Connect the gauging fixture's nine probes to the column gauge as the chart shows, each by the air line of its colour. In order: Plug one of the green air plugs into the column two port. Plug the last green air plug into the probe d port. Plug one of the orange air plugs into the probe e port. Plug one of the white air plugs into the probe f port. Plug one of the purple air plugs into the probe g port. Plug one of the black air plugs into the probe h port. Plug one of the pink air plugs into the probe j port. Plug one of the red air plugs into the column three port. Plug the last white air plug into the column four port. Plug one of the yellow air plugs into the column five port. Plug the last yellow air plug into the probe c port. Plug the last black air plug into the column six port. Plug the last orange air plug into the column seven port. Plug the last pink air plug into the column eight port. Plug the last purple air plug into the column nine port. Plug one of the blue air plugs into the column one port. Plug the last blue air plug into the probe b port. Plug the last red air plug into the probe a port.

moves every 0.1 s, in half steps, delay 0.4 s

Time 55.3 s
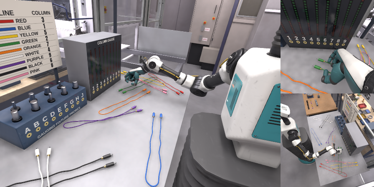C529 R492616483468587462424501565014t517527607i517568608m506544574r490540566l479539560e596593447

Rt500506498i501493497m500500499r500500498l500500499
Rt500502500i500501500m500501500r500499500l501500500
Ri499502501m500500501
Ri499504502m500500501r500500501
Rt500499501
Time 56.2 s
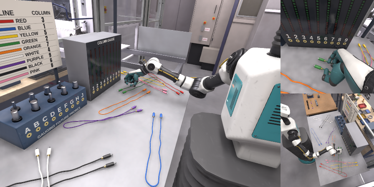C529 R491617482468587462425500566010t517529606i517565608m506544575r490540566l479539560e595595446

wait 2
R489516480
R475534466500502500500
R471544460
R475540470
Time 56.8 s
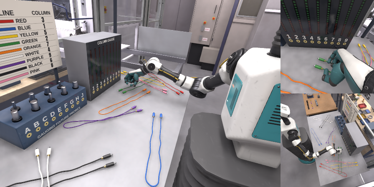C529 R491617482468587462425500566010t517529606i517565608m506544574r490540566l479539560e595595446

R486534481
R493526491
R497516497
R496510500
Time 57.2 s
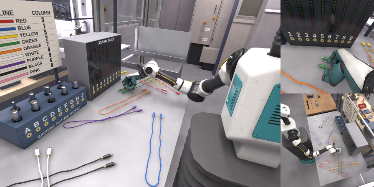C529 R488623477467587462425500566010t517529606i517565608m506544574r490540566l479539560e591599440

hold
hold
R501504498
hold
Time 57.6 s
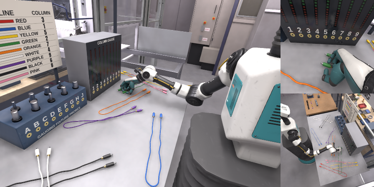C529 R485628475467587463425500566010t517529606i518565608m506544574r490540566l479539560e588602436

Ri500502501
Rt499505501i500496501
R501502498t499505500
Ri500495500
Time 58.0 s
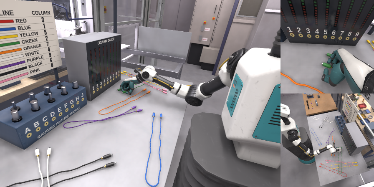C529 R485629476467587463425500566010t518529606i518564607m506544574r490540566l479539560e587602436

Ri501495500
R502500496t500502500i501495500
R503498497t500497500i500500501
R502496496t500503499i500496498m500500499r500500499l500500499
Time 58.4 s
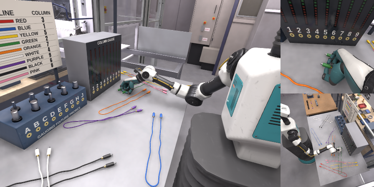C529 R485629476467587463425500566005t518533606i518561608m506544574r490540566l479539560e587602436

R502494496t501508496i502491495m500500497r500500497l500500497
R502486496t501512495i502489494
R503468499t500508497i501493497m500500497r500500497l501500497
R503452499t500504498i500495498m500500497r500500497l501501497
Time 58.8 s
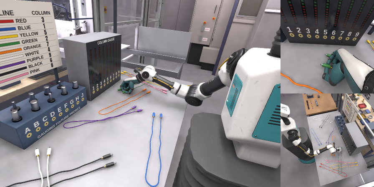C529 R485629476467587463425500566004t518532606i519558608m506544574r490540566l479539560e587602436

R501440498m500500497
R500438496m500500497r500500497l500500498
R501456498m500500497r500501497l500500498
hold
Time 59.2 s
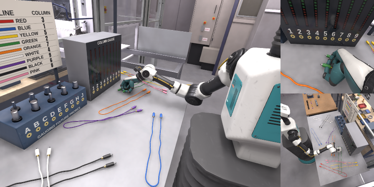C529 R485625476467587463425500566001t517534606i519557607m506544571r490540562l479539556e588602437

Rm500500497r500501498l500501498
hold
Rm500501497r500501498
hold
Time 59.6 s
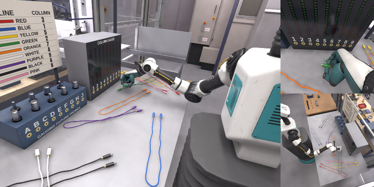C529 R485616476467587463425500566001t517534606i518557608m507544567r490540559l479540553e587599440

R502496496l500501499
Rr499501499
hold
R497492497500502500500
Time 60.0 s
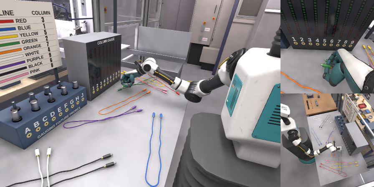C529 R485616476467587463425500566001t517534606i518557608m507544564r490541557l479541552e587599440

R484476496500506500500
R471462492500514500500
R461462488502526501500
R461472484500538500500
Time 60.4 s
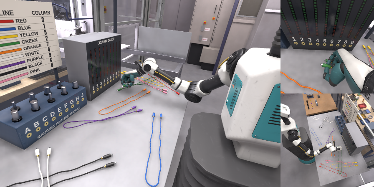C529 R485616476467587463425500566002t517534606i518557608m507545563r490542556l478542551e587599440

R460478481500542500500t501505498r500501500
R462480478500542500500t501506497i501493496
R460482475501542503500t501508496i502492495
R462486471501544503500t501509496i502491495
